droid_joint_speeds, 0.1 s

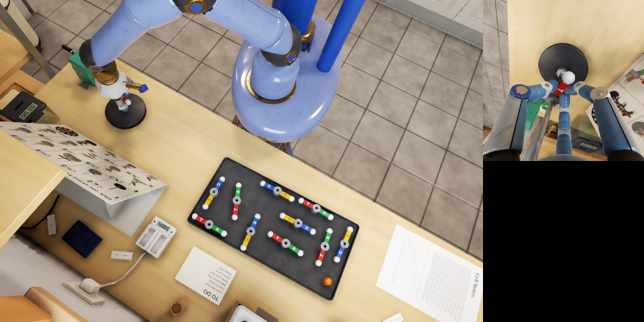R joints 43 38 -26 104 8 38 -47, 240 -446 118, -14 -14 -98, 92 -38 -7, 8, tips 0 -18 146, 7 6 143, -7 6 143. Torso joints 550. Base. Camera 677 28 961, -38 -5 -92, -28 96 6

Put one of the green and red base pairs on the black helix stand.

[0.11, 0.36, 0.15, -0.03, 0.10, -0.33, -0.01, 1.00, 0.000, 0.000, 0.000, 0.000, 0.000, 0.000, 0.000, 0.000, 0.000, 0.000, 0.000, 0.000, 0.00]
